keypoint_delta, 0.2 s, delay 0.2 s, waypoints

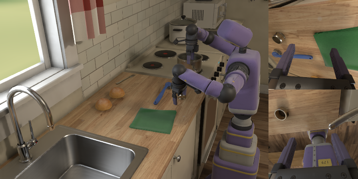R 302 568 1509, 0 100 0, 44 0 90, 68. L 195 645 1194, 9 94 33, -66 31 -68, 68. Camera 759, -2 44 90, 100 5 0

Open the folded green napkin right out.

R500500500 L435562549507479587553473497
